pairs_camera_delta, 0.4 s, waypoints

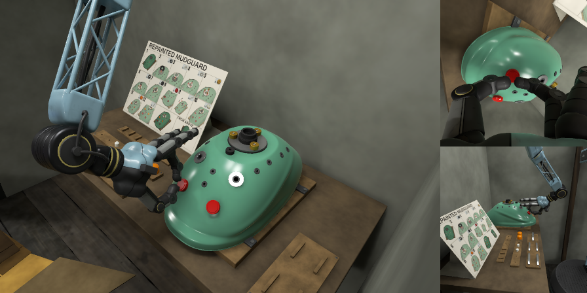R -101 87 731, 60 30 74, 18 -95 24, 5, tips 0 -17 158, 30 124 158, 0 11 160, -30 124 158. Base. Camera 626, 7 -82 -57

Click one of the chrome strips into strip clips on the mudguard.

position x=-9 y=-4 z=-4 grip=+6 thumb thumb_x=+0 thumb_y=-2 thumb_z=+0 index index_x=+0 index_y=+1 index_z=+0 middle middle_x=+0 middle_y=+7 middle_z=+0 ring ring_x=+0 ring_y=+1 ring_z=+0 | base forward=+0 left=+0 turn_left=+0.0
